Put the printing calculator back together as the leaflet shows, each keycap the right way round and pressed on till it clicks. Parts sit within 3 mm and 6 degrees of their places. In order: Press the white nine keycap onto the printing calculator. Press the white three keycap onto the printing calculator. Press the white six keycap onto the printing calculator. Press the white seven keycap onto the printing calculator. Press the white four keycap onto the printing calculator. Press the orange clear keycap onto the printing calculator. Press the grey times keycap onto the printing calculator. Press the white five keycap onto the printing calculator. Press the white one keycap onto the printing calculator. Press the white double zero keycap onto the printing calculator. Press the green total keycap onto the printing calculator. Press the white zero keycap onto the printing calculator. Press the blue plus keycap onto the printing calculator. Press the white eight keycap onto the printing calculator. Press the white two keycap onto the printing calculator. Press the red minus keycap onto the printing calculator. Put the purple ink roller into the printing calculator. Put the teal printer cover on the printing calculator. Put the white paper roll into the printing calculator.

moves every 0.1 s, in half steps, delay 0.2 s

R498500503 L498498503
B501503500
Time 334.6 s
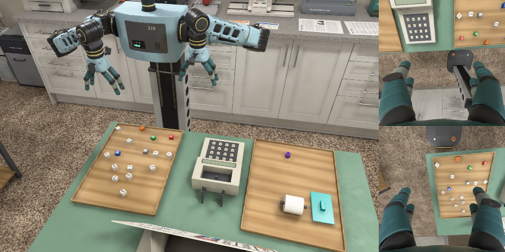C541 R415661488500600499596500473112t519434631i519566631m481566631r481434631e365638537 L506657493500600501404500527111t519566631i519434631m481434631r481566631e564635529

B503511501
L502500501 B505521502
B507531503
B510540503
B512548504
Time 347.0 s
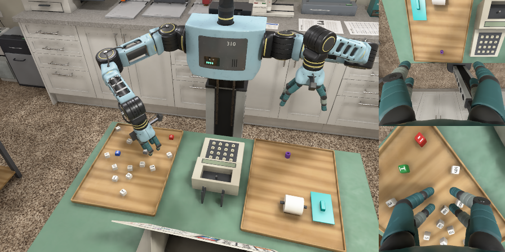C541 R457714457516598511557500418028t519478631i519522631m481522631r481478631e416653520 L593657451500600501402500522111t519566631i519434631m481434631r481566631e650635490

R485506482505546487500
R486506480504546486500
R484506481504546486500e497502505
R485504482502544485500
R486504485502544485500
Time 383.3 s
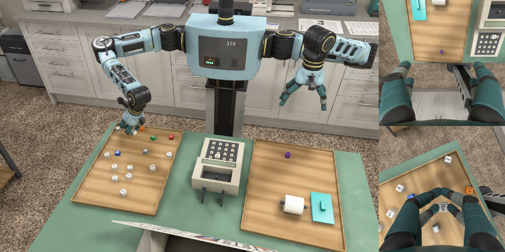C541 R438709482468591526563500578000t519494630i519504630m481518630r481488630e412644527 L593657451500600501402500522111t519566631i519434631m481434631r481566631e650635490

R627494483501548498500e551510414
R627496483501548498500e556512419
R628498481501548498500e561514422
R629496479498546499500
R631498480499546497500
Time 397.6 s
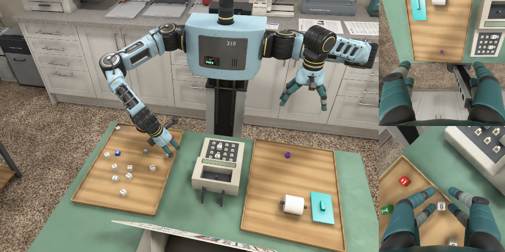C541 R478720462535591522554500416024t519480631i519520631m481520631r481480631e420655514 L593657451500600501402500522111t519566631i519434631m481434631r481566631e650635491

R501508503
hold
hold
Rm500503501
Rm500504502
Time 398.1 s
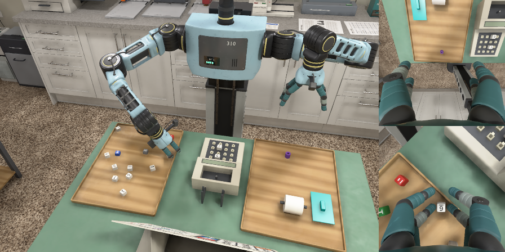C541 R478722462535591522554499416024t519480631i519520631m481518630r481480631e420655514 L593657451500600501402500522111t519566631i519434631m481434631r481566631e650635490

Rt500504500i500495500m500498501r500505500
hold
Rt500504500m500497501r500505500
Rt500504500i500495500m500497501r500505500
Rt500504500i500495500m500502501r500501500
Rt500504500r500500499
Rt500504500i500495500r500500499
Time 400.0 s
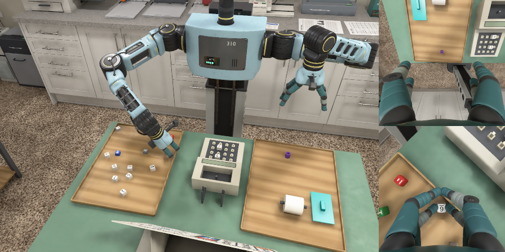C541 R478723462535591522554500416000t519493630i519505630m481514630r481485631e421655514 L593657451500600501402500522111t519566631i519434631m481434631r481566631e650635490

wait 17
R501496503
R501492503
R501488503
R501486503
R501486503
R500488500
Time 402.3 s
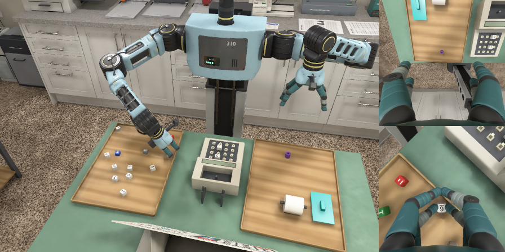C541 R478722462535591522554500416000t519493630i519505630m481514630r481485631e420655514 L593657451500600501402500522111t519566631i519434631m481434631r481566631e650635490

R500492500
hold
hold
hold
hold
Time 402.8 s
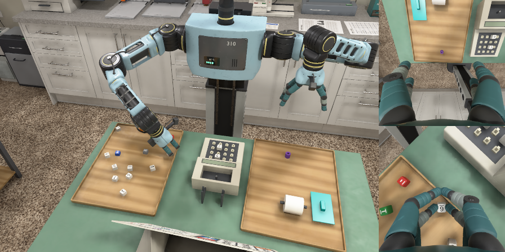C541 R478720462535591522554500416000t519493630i519505630m481514630r481485631e420654514 L593657451500600501402500522111t519566631i519434631m481434631r481566631e650635490

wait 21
R498488503
R501474503500498500500
R508452502500486500500
R522438502500474500500
R553444501500462500500
R583458501500454500500
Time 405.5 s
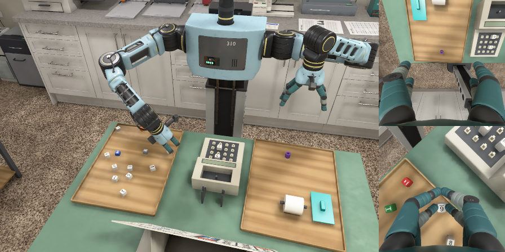C541 R479714462534591524559500419000t519493630i519505630m481514630r481485631e421652513 L593657451500600501402500522111t519566631i519434631m481434631r481566631e650635490

R603474499500452500500e570492423
R613484498500450500500
R619488499500452500500
R621488500500452500500
R623490501500452500500
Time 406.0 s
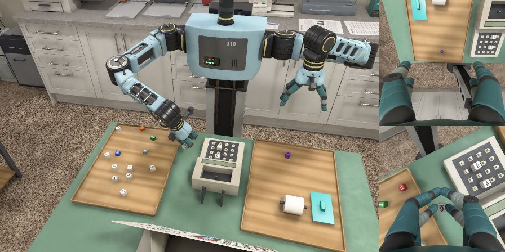C541 R499708461523591534583500444000t519493630i519505630m481514630r481485630e434651499 L593657451500600501402500522111t519566631i519434631m481434631r481566631e650635490

R617494503498452499500
R605512504498456499500e608502455
R586528505498462499500
R556536503498474499500
R530532504
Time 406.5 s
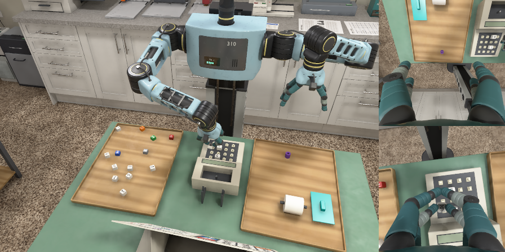C541 R522709461511591540596501473000t519493630i519505630m481514630r481485630e456652487 L594657451500600501402500522111t519566631i519434631m481434631r481566631e650635490

R511522502
hold
hold
hold
hold
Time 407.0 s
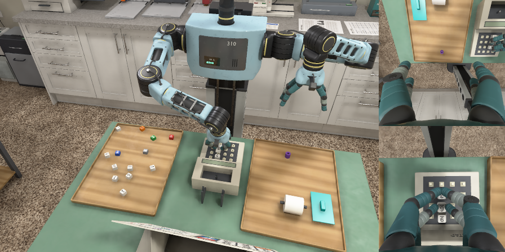C541 R526713461509591541598500479000t519493630i519505630m481514630r481485630e461654486 L593657451500600501402500522111t519566631i519434631m481434631r481566631e650635490

R499500502
R499502502
R500506500500502500500t500505498
R500508500i500492497m500496499
R499510502t500503501i500499501m500502503r500498503
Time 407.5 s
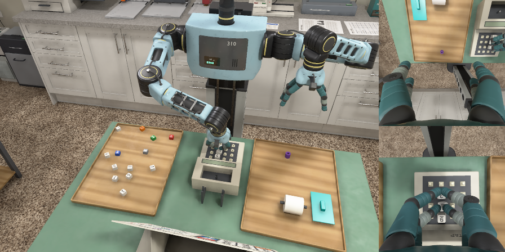C541 R526714461509591540598500479000t519493630i519505630m481507628r481492628e461654486 L593657451500600501402500522111t519566631i519434631m481434631r481566631e650635490

R498510503m500501503r500499503
R496508502m500500502
R496508502m500498501r500498501
Rm500497501
Rm500502501r500502500
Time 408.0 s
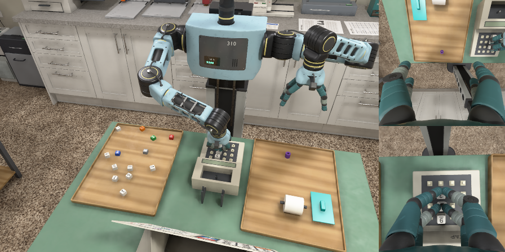C541 R526715461509591540598500478000t519494632i519507632m481506630r481490631e462654486 L594657452500600501402500522111t519566631i519434631m481434631r481566631e650635490

Rt500506497i500491496m500500499r500508497
Rt500509496i500487494m500496497r500512495
Rm500496498
hold
hold
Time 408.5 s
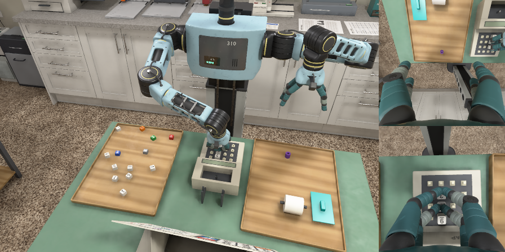C541 R526715461509591540598500478000t519495631i519506632m481503628r481491631e462655486 L593657452500600501402500522111t519566631i519434631m481434631r481566631e650635490

R497498501t500506498i500490496m500497500r500508497
R497492501i500491496m500498500r500507497
R497490501t500501498i500496497m500503501r500503498
Rt500492499i500506499m500510502r500495500
R499494502t500486499i500512499m500515502r500489500
Rt500487500i500513500m500514502r500489501
R499504502i500509500
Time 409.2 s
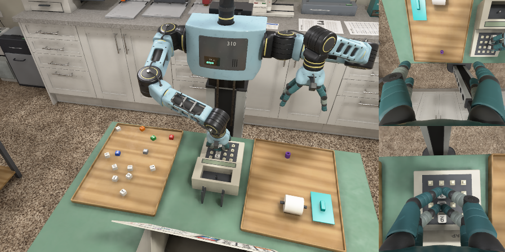C541 R526714461509591540598500478002t519491631i519509631m481509630r481489630e461654486 L593657451500600501402500522111t519566631i519434631m481434631r481566631e650635490

R497510501m500504500
R496516502
R496516502
hold
hold
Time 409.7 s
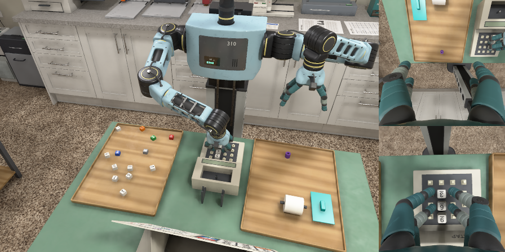C541 R526716461509591541598500478024t519480631i519520631m481520631r481480631e462655486 L593657451500600501402500522111t519566631i519434631m481434631r481566631e650635490

hold
Rt500504500i500495500m500495500r500505500
hold
Rt500504500m500495500r500505500
Rt500504500i500495500m500498500r500505500
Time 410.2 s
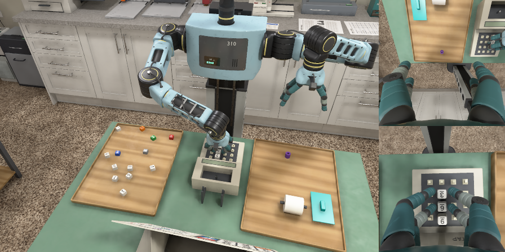C541 R525717460509591540598500478018t519483631i519517631m481517631r481483631e462656487 L593657451500600501402500522111t519566631i519434631m481434631r481566631e650635490

Rt500504500i500495500m500500499r500501500
Rt500504500m500500499
Rt500504500i500495500r500500499
Rt500504500i500495500
Rt500504500i500495500m500501500
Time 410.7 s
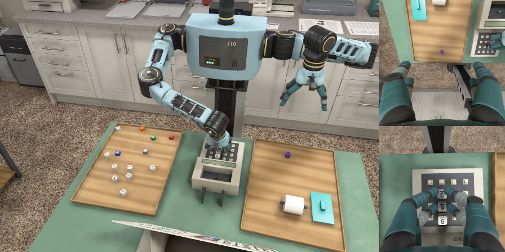C541 R525717460509591540598500478006t519489631i519511631m481518631r481484632e462656487 L593657451500600501402500522111t519566631i519434631m481434631r481566631e650635490

Rt500504500i500495500
Rt500504500
Rt500501499i500497499m500497499r500504499
hold
Rt500502499i500496498m500495499r500505499
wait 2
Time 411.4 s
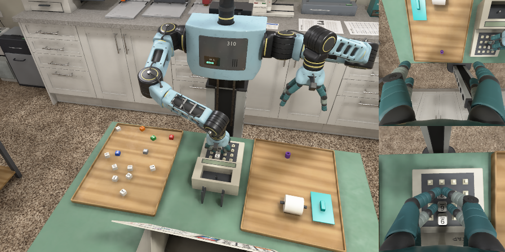C541 R525717461509591540598500478000t519492631i519506631m481517631r481485631e462656487 L593657451500600501402500522111t519566631i519434631m481434631r481566631e650635490

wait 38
R498500503
hold
hold
R498498503
R498496503
R501492503
R500490504
R500490504
R498492503
hold
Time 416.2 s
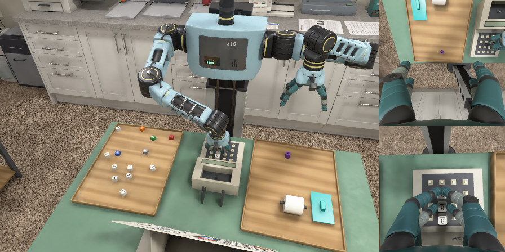C541 R525716461509591540598500478000t519493631i519506631m481516631r481485631e461655487 L593657451500600501402500522111t519566631i519434631m481434631r481566631e650635490

hold
R499498502
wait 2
R499494502t500501499i500498499m500499500
R499486502t500497500i500503500m500500501r500499500
R496472502t500488500i500513500m500506501r500492500
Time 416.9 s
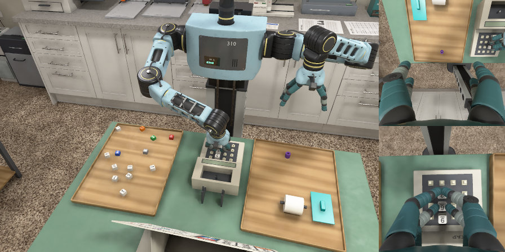C541 R525715461509591540598500478000t519493631i519506631m481514630r481488630e461655486 L593657451500600501402500522111t519566631i519434631m481434631r481566631e650635490

R489460503498500499500t500487500i500515500m500508501r500491501
R467454497497500501500t500490500
R442456488495502501500e456470507
R415470479495502501500r500498500e443474513
R393486476495502501500e434482521
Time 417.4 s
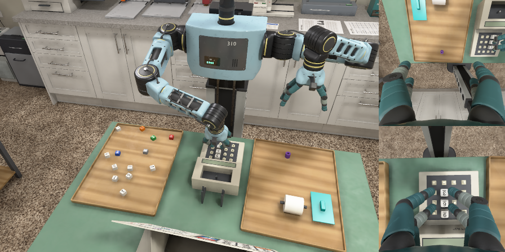C541 R521708460509592539597500478025t519479631i519520631m481521631r481480631e457651487 L594657451500600501402500522111t519566631i519434631m481434631r481566631e650635490

R379496472495502501500e433488525
R373500471493502503500
R370502471493500503500
R371502470493500503500
R372502468492500502500
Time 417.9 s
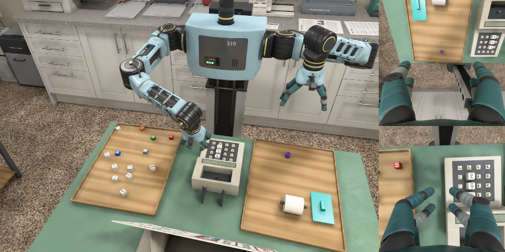C541 R498707454509593535597499476027t519479631i519521631m481522631r481479631e443648492 L593657451500600501402500522111t519566631i519434631m481434631r481566631e650635491

R374500469492502502500
R373500471493502503500
R374502473493502503500e466490526
R372504472493502503500e472488520
R372504468491502504500
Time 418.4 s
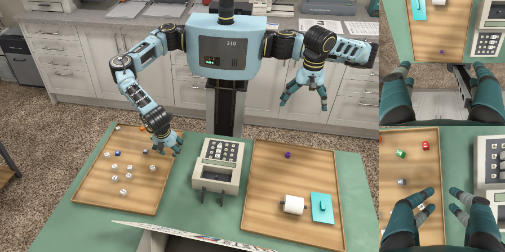C541 R472707447509595530597499475027t519479631i519521631m481522631r481479631e433647499 L593657451500600501402500522111t519566631i519434631m481434631r481566631e650635491

R371502467
R369500466491502504500
R372506468
R379514469491502504500
R392526475
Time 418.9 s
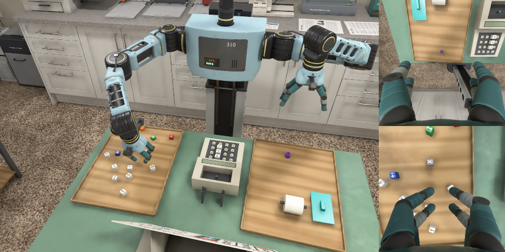C541 R446708440508596525597499474027t519479631i519521631m481522631r481479631e430647501 L593657451500600501402500522111t519566631i519434631m481434631r481566631e650636490

R407536479492500505500
R430542484492500505500
R451544489492500505500
R471538494
R484528500
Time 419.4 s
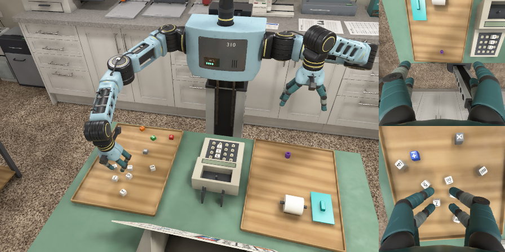C541 R427715435507598521596499473027t519479631i519521631m481522631r481479631e433650499 L593657451500600501402500522111t519566631i519434631m481434631r481566631e650636490

R492516502
hold
hold
hold
hold
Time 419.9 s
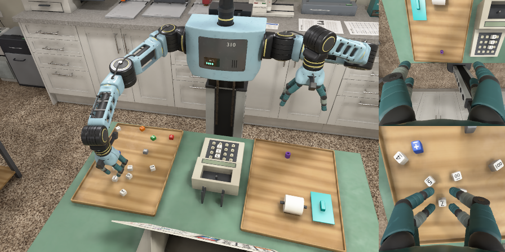C541 R425718434505598520596500473027t519479631i519521631m481522631r481479631e434652499 L593657451500600501402500522111t519566631i519434631m481434631r481566631e650636490

hold
hold
R502498504
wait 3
R501504503
R501508503501498498500
R501514503503498499500
R501518503504498498500
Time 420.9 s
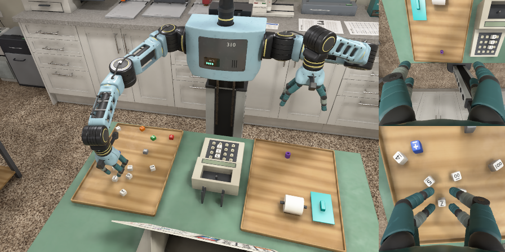C541 R425719434505598520596500473027t519479631i519521631m481522631r481479631e434652498 L593657451500600501402500522111t519566631i519434631m481434631r481566631e650636490

R500520504503498499500
R501522503
R501518503502498501500
R502516504
hold
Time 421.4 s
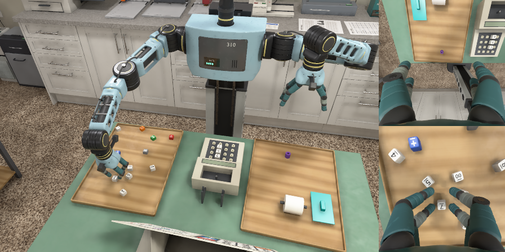C541 R425723434506597522597500475027t519479631i519521631m481522631r481479631e439654496 L593657451500600501402500522111t519566631i519434631m481434631r481566631e650636490

hold
hold
Rt500505500i500495500m500494500r500505500
hold
Rt500505500i500495500r500505500
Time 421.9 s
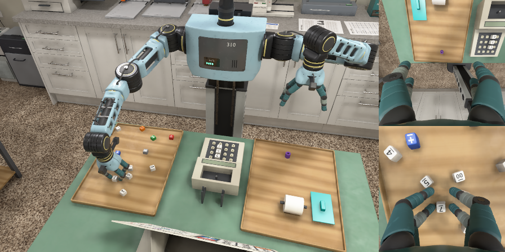C541 R426724434506597522597500475025t519480631i519521631m481521631r481479631e440655495 L593657451500600501402500522111t519566631i519434631m481434631r481566631e650636490

Rt500505500i500495500m500494500r500505500
Rt500505500i500495500m500497500r500501500
Rt500505500i500495500m500499500
Rt500505500i500495500
Rt500505500i500495500r500500499
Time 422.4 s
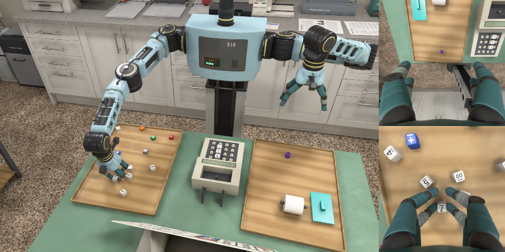C541 R426724434506597522597500475009t519488631i519513631m481517632r481483632e440655495 L593657451500600501402500522111t519566631i519434631m481434631r481566631e650636490

Rt500505500i500495500
R500500504t500505500i500495500m500499499
Rt500501500i500499500m500497499r500502500
Rt500503498i500495497m500491497r500507498
Rt500506496i500489494m500486495r500513496
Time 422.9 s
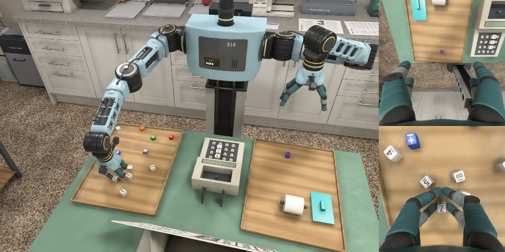C541 R426724434506597522597500475000t519494631i519508632m481517631r481482631e440655495 L593657451500600501402500522111t519566631i519434631m481434631r481566631e650636490

Rt500509495i500485492m500482493r500517494
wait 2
R500494504
R500488504
R500476504r500516493
R501464505e488478504
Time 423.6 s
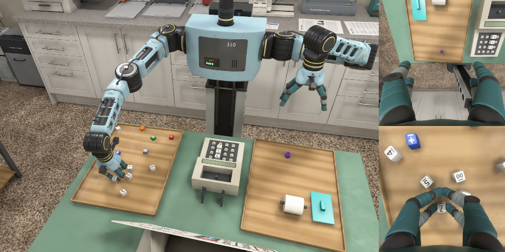C541 R425724434506597522597500475000t519495630i519506630m481514631r481484631e439655496 L593657451500600501402500522111t519566631i519434631m481434631r481566631e650636490

R501450505e484470507
R504438505
R519430507
R540428508
R571444514
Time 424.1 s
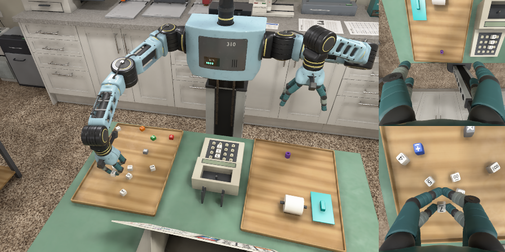C541 R426714434505597522597500475000t519495630i519506630m481514631r481484631e435649498 L593657451500600501402500522111t519566631i519434631m481434631r481566631e650635490

R600466520
R618480524
R629488526501498498500e498494503
R632492525e509496493
R632494525e515496486
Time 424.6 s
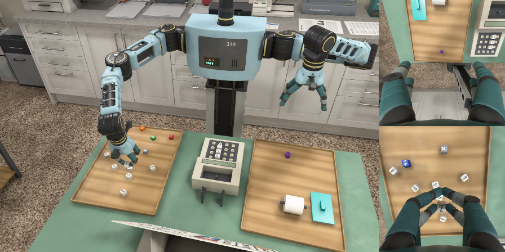C541 R445706437505598522597501476000t519495630i519506630m481514631r481484631e430646501 L593657451500600501402500522111t519566631i519434631m481434631r481566631e650635490

R630498524
R630498524
R628498523
R628500523
R629498522
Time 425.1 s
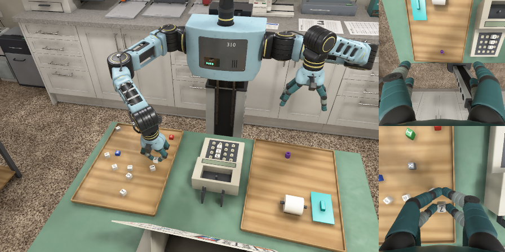C541 R472706442505597522597501476000t519495630i519506630m481514631r481484631e434646498 L593657451500600501402500522111t519566631i519434631m481434631r481566631e650636490

R629496522e556502466
R628496523499498497500e561500464
R627496525e564500466
R625496526e569502467
R625496526
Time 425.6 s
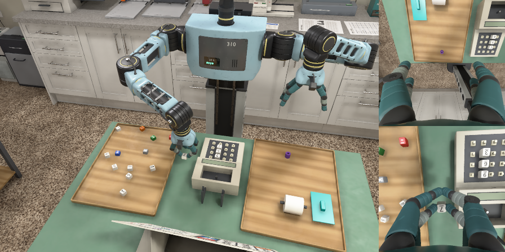C541 R498705445505597522597500477000t519495630i519506630m481514631r481484631e445646491 L593657451500600501402500522111t519566631i519434631m481434631r481566631e650635490

R626496524
R624496523
R619498523
R609504521
R586520519498498499500
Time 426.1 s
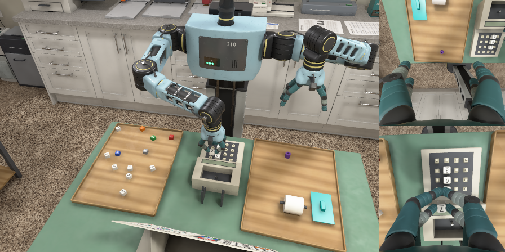C541 R524705450505597522597500477000t519495630i519506630m481514631r481484631e461647485 L594657451500600501402500522111t519566631i519434631m481434631r481566631e650636490

R565538516e556514496
R539548512
R521546508
R509534505
R504524505
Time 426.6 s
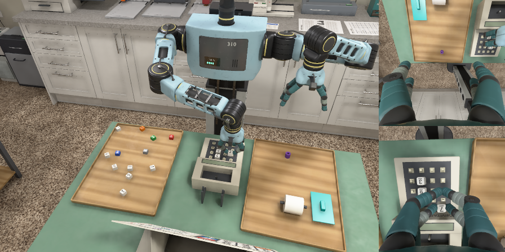C541 R537712452505597522598500478000t519495630i519506630m481514631r481484631e472650484 L593657451500600501402500522111t519566631i519434631m481434631r481566631e650635490

hold
hold
hold
hold
hold
hold
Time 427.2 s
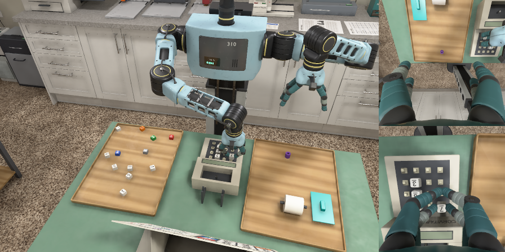C541 R538715452505597522598500478000t519495630i519506630m481514631r481484631e473652484 L593657451500600501402500522111t519566631i519434631m481434631r481566631e650635490

hold
R496498502
hold
hold
R497500501
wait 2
R498498503
R498498503500502500500
R497500501500504500500
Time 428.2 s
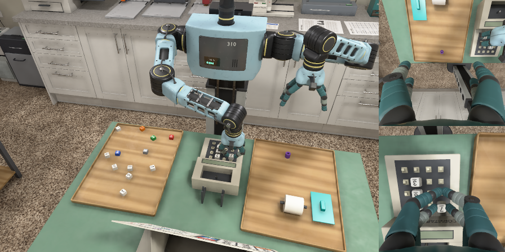C541 R538715452505597522598500478000t519495630i519506630m481514631r481484631e473652484 L593657451500600501402500522111t519566631i519434631m481434631r481566631e650635490

R496502500
R497504501500504500500
R496506502
R498508503
R498510503
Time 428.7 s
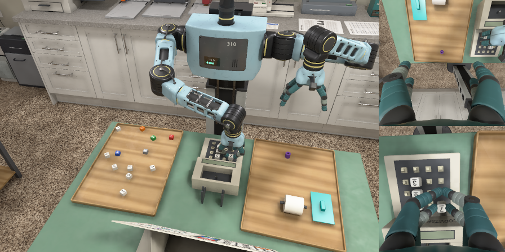C541 R538716452505597522597500476000t519495630i519506630m481514631r481484631e473652484 L593657451500600501402500522111t519566631i519434631m481434631r481566631e650635490

R499512502
R499510502
R499510502
R499508502
R499508502r500515494
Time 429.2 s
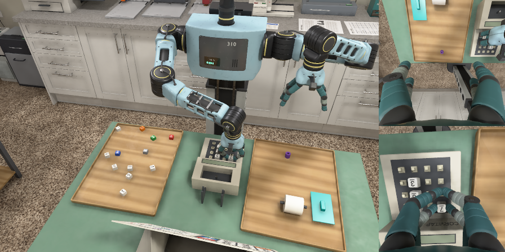C541 R538718452506597522597500476000t519495630i519506630m481514631r481484631e473653485 L594657451500600501402500522111t519566631i519434631m481434631r481566631e650635490

hold
hold
hold
hold
R496500502t500505498i500490495m500487495r500512496
R496496502t500504498i500492496m500490496r500509497
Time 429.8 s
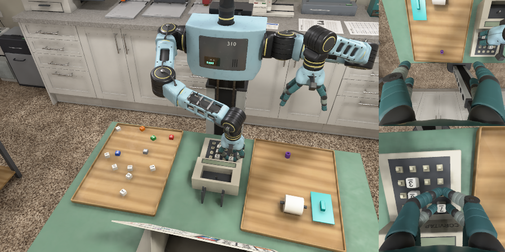C541 R538719452506597522597500476000t519495630i519506630m481514631r481484631e474654485 L594657451500600501402500522111t519566631i519434631m481434631r481566631e650635490

R496494502t500503499i500494498m500492497r500507498
R496490502t500502499i500496498m500493497r500506498
R496488502t500502499m500494498r500505498
R499486502t500501499i500497498m500494498r500504498
R499486502t500501500i500497499m500494499r500504499
R498488503i500498499m500495498r500503499
R498492503
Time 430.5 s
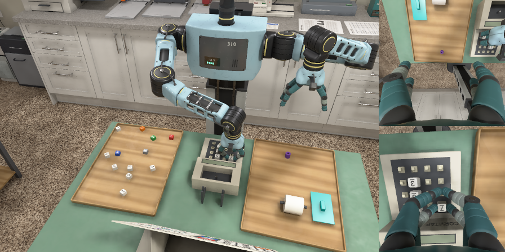C541 R538717452506597522597500476000t519494630i519507630m481515631r481484630e473653485 L593657451500600501402500522111t519566631i519434631m481434631r481566631e650635490

Rm500497499r500501500
Rr500501500
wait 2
R498494503t500501500i500498500
R498488503t500496500i500503500m500501500r500499501
R498476503t500487500i500512500m500508500r500492501
